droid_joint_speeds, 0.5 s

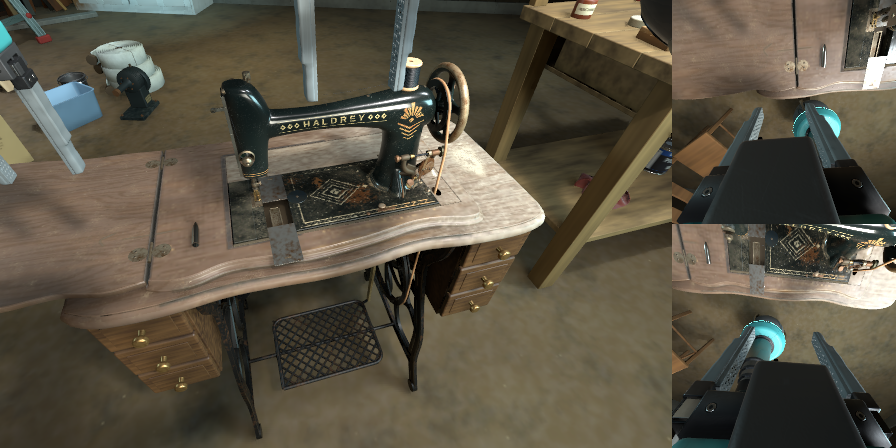R joints 104 34 -73 88 102 -115 57, 418 -133 283, 0 0 -100, 0 -100 0, 80. L joints 88 39 -63 79 83 -115 38, 474 210 205, 1 0 -100, 0 -100 0, 58. Torso joints 138. Camera 88 -22 430, 68 -19 -71, -27 -96 0

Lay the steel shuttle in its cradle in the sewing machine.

[0.00, 0.00, 0.00, 0.00, 0.00, 0.00, 0.00, 0.00, 0.01, 0.06, -0.32, 0.25, 0.00, 0.43, 0.20, 0.59, 0.001]
